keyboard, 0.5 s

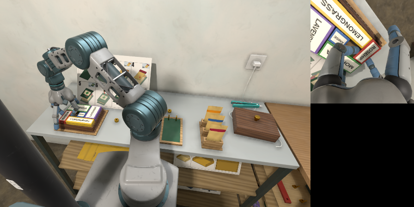R -433 610 617, -2 100 -4, -99 -1 13, 31, tips 0 -24 157, 97 0 156, 0 26 157, -98 0 156. Base. Camera 662, 2 65 76, 100 -3 0

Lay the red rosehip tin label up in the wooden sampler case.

> f1 z15 thumb 0 -20 6 index 9 0 -5 middle 0 26 9 ring -9 0 -5
